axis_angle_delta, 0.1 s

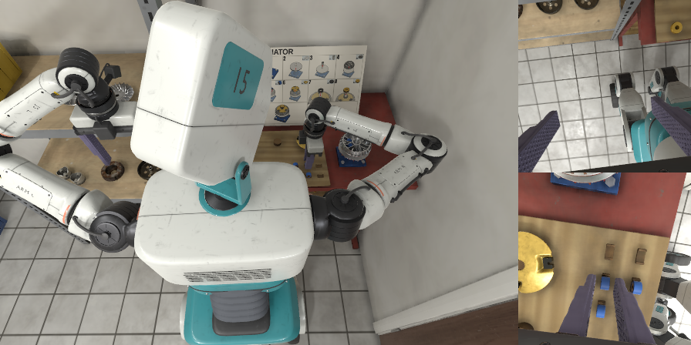R 397 -251 41, 0 0 -100, -100 2 0, 26. L 231 240 331, 0 0 -100, 0 -100 0, 128. Base. Camera -215 -67 912, 55 0 -83, -4 -100 -2

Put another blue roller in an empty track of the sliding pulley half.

right position: 0.0 0.0 -0.1; gripper: 0.0
base: 0.0 0.0 0.0
